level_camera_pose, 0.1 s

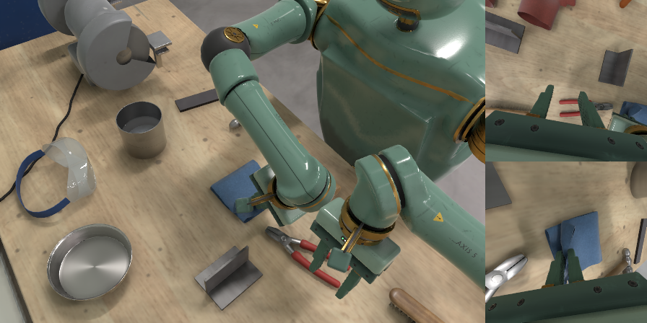R 34 722 486, -32 85 42, -52 -53 67, 9. L 133 617 274, -21 96 -16, -65 -2 76, 45. Camera 747, 0 78 63, 100 0 0
R508680371468585542448447567009 L533654319479596484435498576045

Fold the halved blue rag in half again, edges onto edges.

R508680372468585541448448568016
